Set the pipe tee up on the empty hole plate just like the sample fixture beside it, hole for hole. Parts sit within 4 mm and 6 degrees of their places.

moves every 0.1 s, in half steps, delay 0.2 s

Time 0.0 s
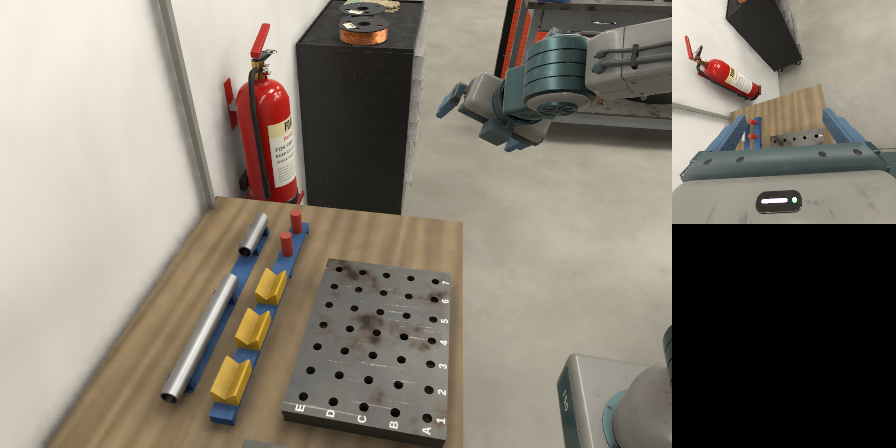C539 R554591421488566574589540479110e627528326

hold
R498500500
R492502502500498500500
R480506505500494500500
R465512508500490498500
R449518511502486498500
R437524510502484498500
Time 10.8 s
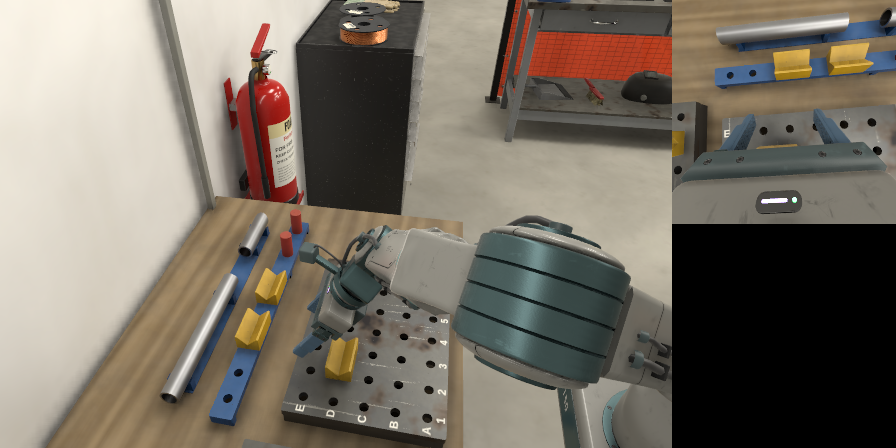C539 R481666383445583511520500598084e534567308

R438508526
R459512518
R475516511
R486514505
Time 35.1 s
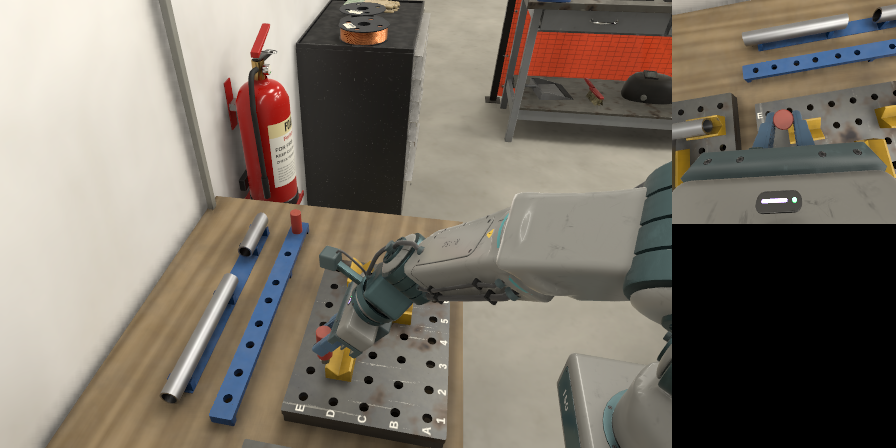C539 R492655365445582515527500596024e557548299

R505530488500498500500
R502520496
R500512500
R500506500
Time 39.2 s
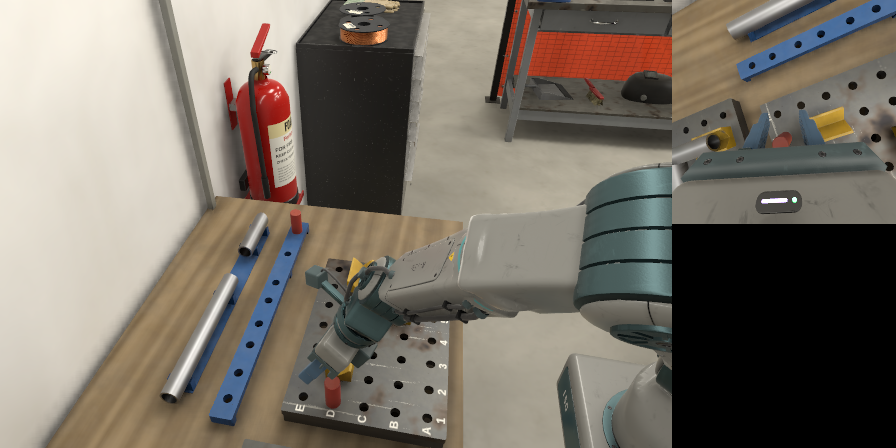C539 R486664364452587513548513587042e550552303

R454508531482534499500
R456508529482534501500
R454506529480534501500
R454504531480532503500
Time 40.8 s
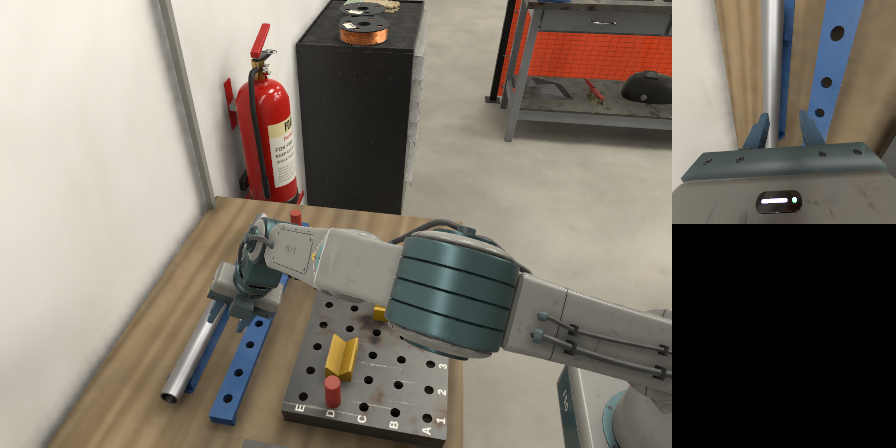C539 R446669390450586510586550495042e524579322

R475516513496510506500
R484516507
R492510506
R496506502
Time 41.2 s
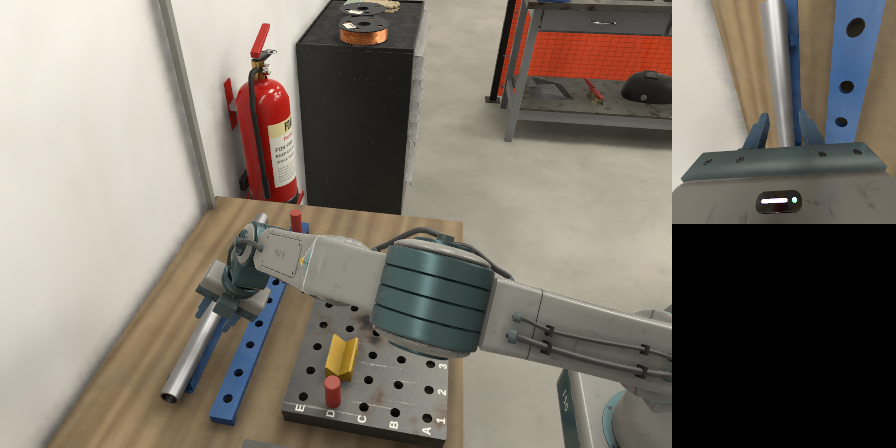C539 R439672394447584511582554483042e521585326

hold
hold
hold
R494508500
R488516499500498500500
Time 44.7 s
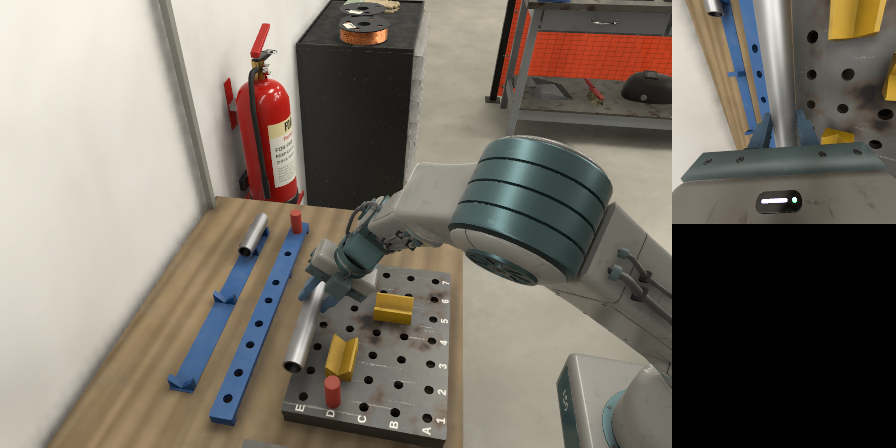C539 R488663396447584511582554484033e537559325

R546508497e504498502
R526516496
R512516497
R506510498
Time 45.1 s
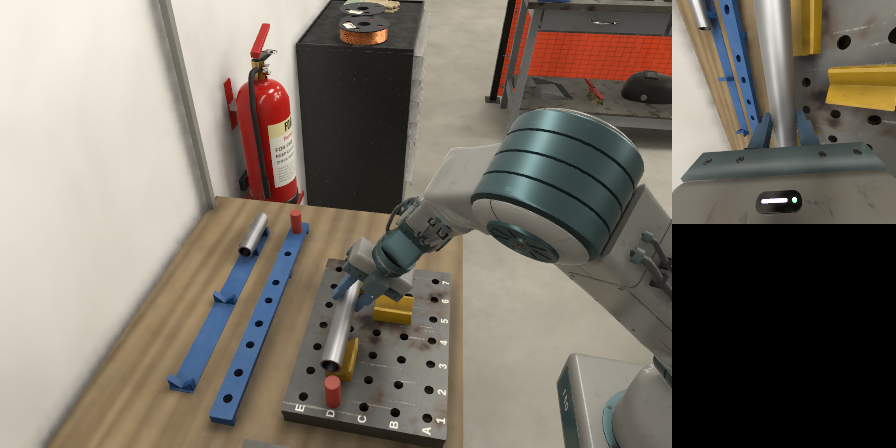C539 R502664396447584512582554483033e541555326

R502504498
R502500498500500502500
hold
hold
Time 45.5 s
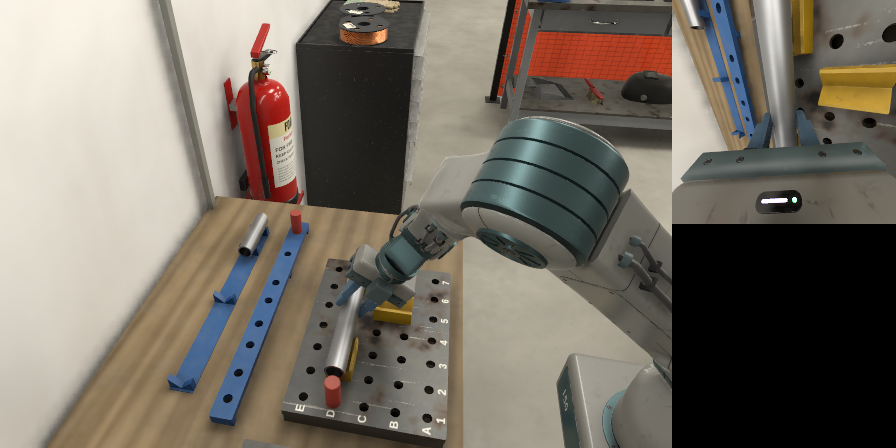C539 R502667396447584512582554483033e539556326

hold
R500498500
R500502496
R500504494498500502500
R502506494
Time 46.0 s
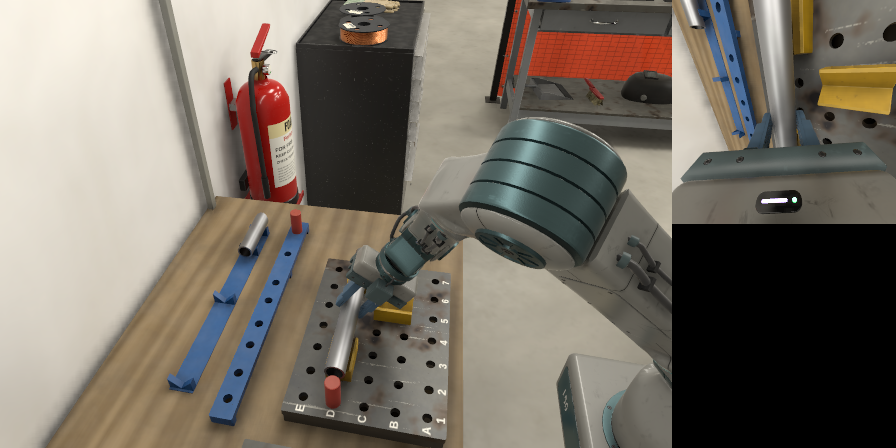C539 R502667396447584512582554483033e539557327

R502506496498500500500
R500506494
R500506494
R500506496
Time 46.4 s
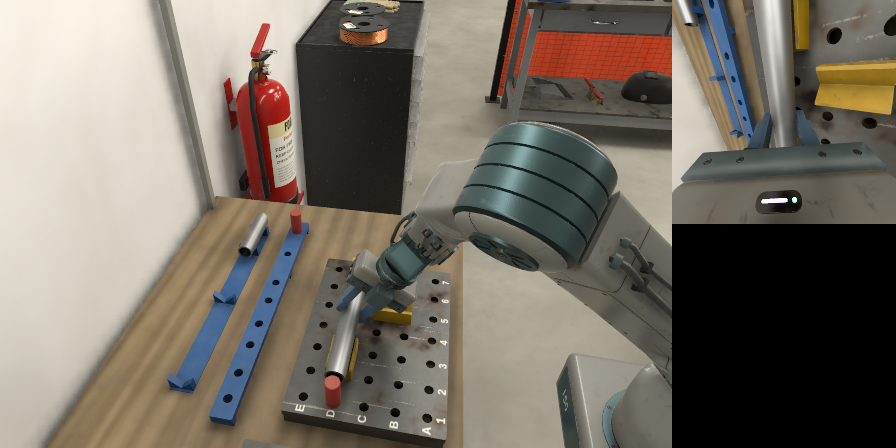C539 R502669395447584510582554483033e538558327

R500502498
hold
hold
R502496500500500500510
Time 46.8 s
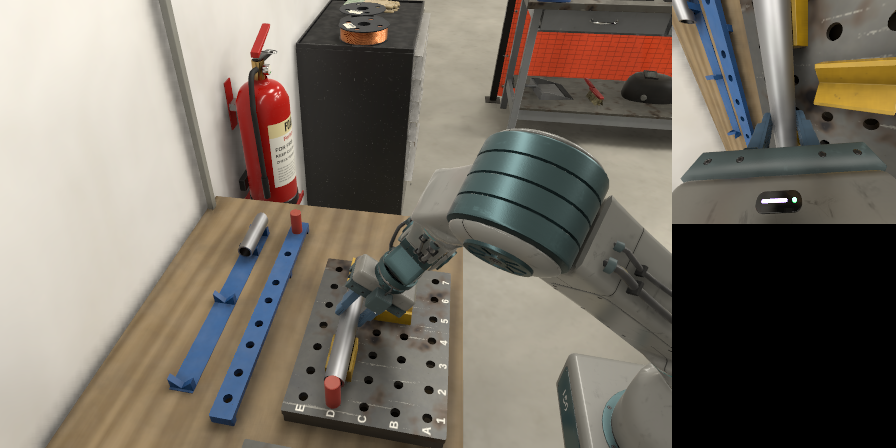C539 R502671394447584510582554483033e537559327

R500498502
hold
hold
hold
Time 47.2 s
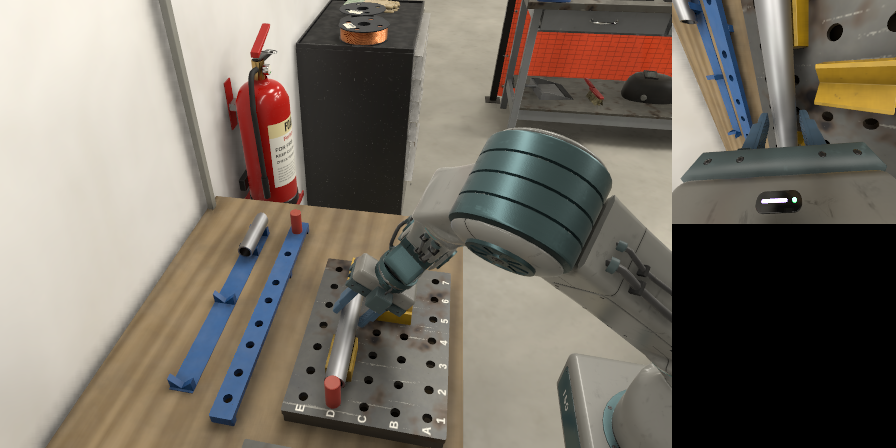C539 R502671394447584511582554483043e537559327

hold
R504490498
R508476498
R512454505
R509442515e540460498
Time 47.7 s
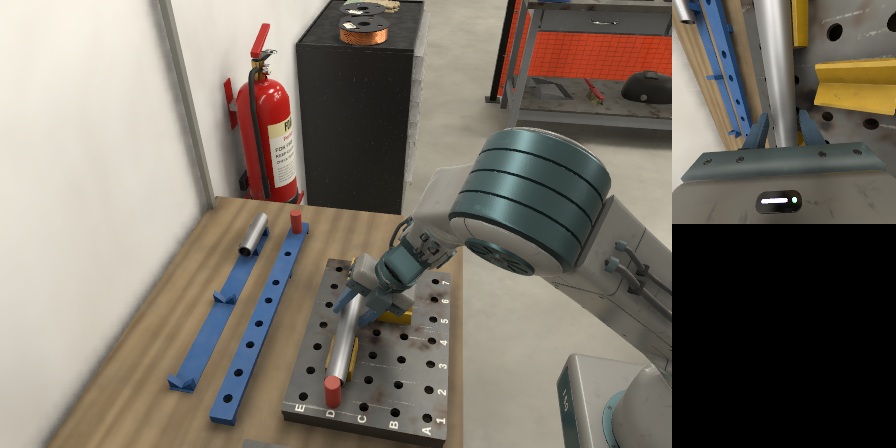C539 R502670394447584510582554483043e538558327

R492446536e524478507
R471462554e499502522
R452482571e474524536
R443500579e457542545
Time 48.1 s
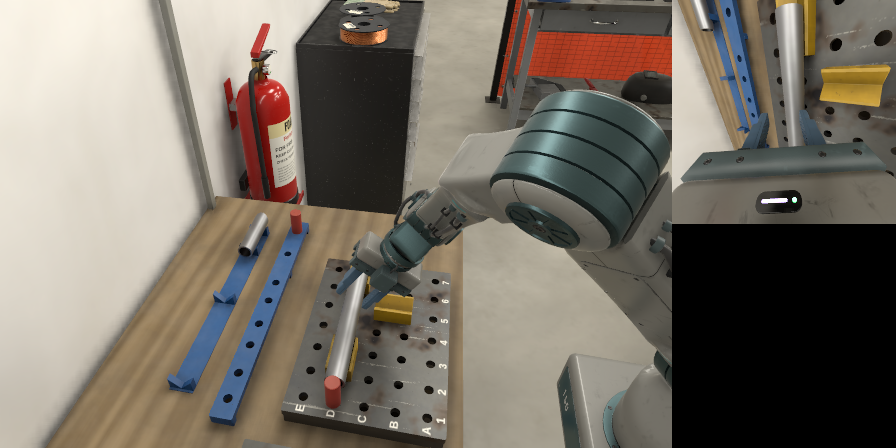C539 R503659398447584511582554483043e544552327

R439512580e453554551
R437518580500502502500e457558555
R435518580e460560558
R435518580e464562558
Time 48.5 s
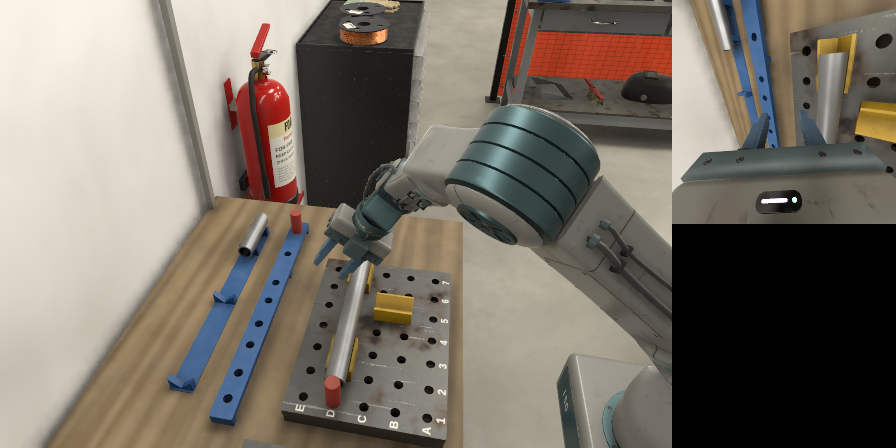C539 R492658414447584510583554483043e537560337

R437520580
R437520580
R435518580
R435518580
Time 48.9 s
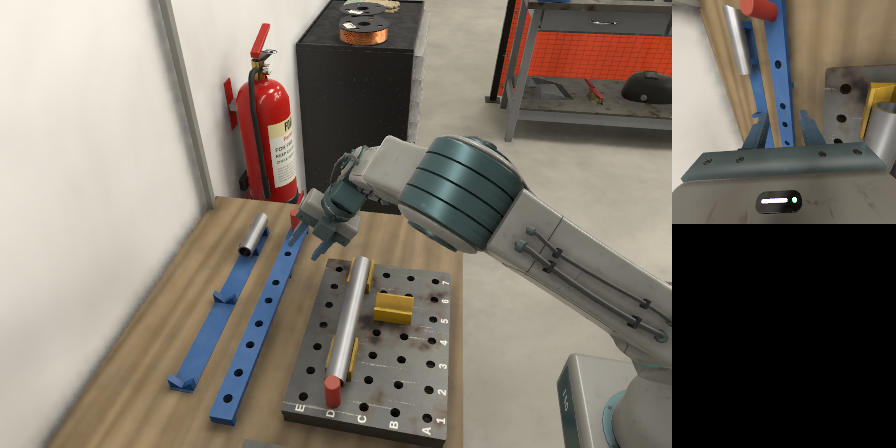C539 R478662431447584511582554482043e529573350

R435520578
R437520574
R446524561
R455526545
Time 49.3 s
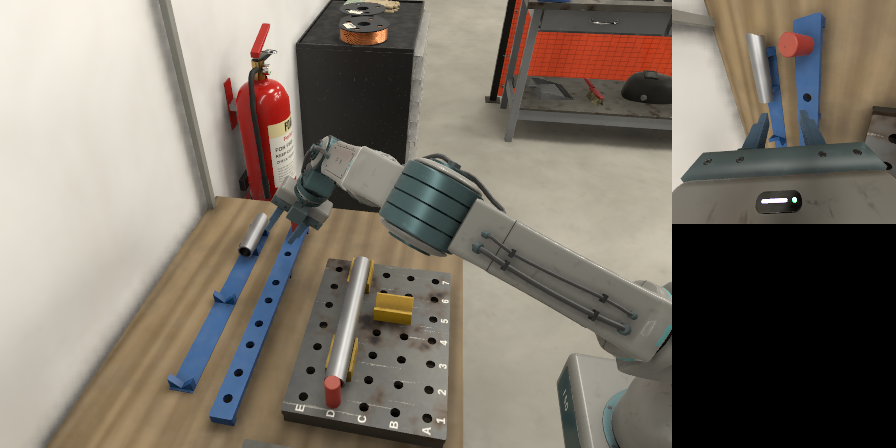C539 R464666449447584511582554482043e527589365

R466524528
R477520515
R486514505
R492510504
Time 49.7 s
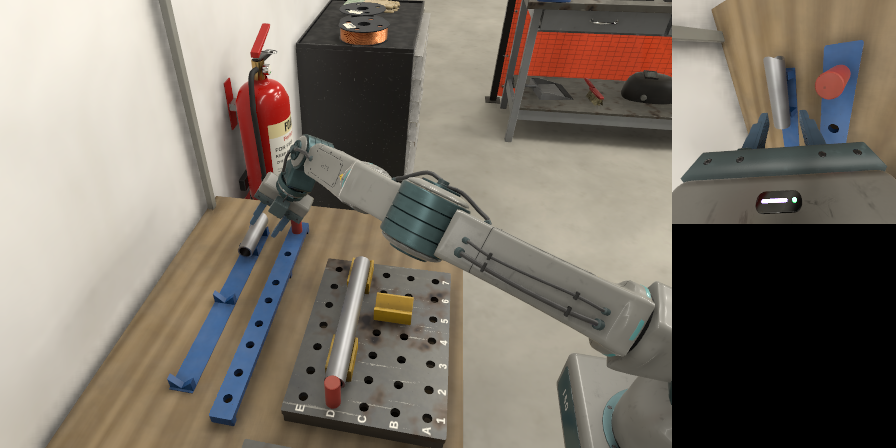C539 R455671459447584511582554482043e529604378

R494504502
hold
hold
R500502500
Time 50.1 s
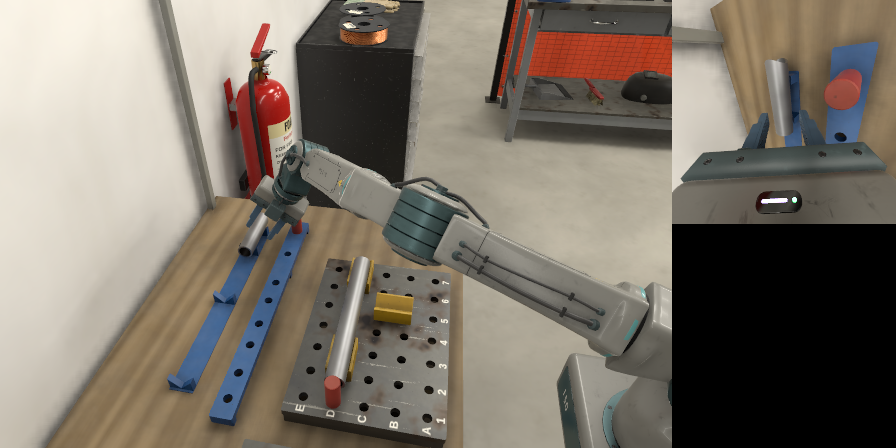C539 R452673460446584511582555482043e529607380

hold
R500500500
R498500500
R494506500500498500500
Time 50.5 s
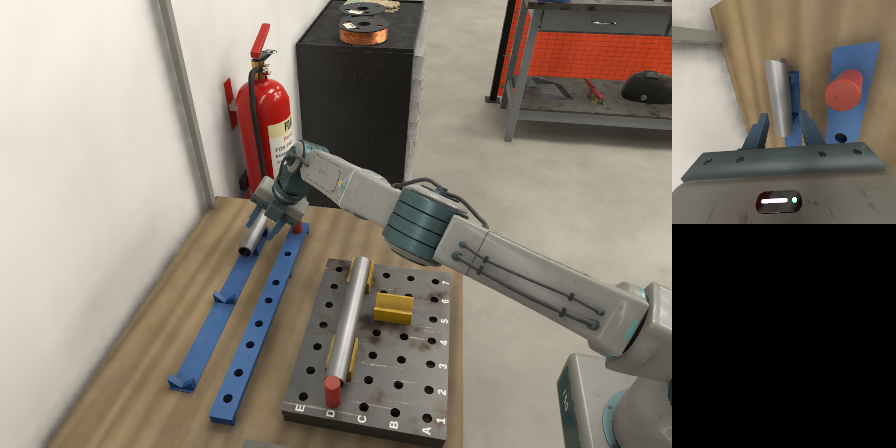C539 R452674460446584511582555483043e529608380

R488514501500496500500
R480524503500496502500
R478528505500496502500
R480526503
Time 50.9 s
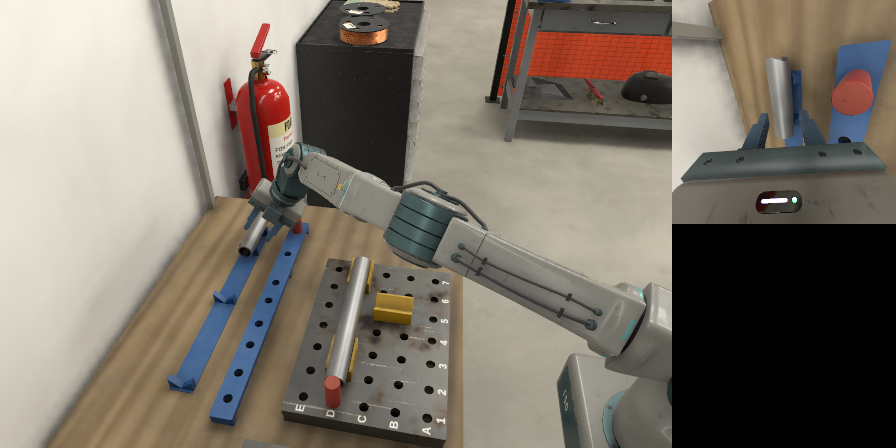C539 R450675460446584510582555484043e530610382

R486520501
R492512500
R496508502
hold
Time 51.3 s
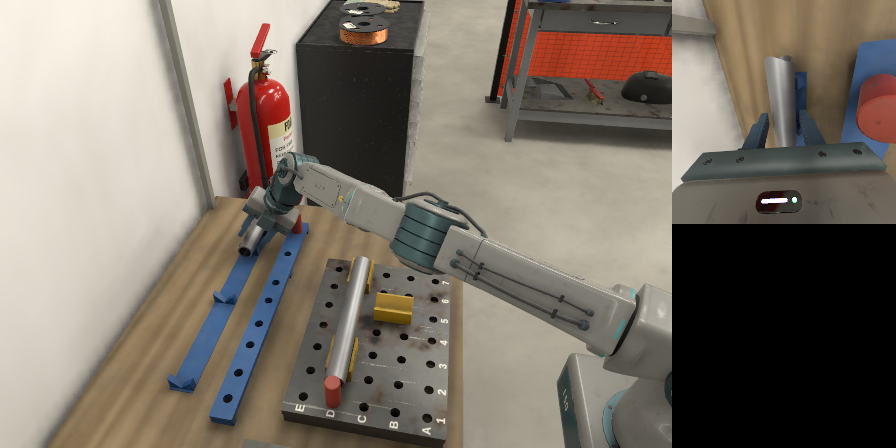C539 R446681461445583509582555485043e533619387

R498502500
hold
R500500500500500500460
R500500500500500500460
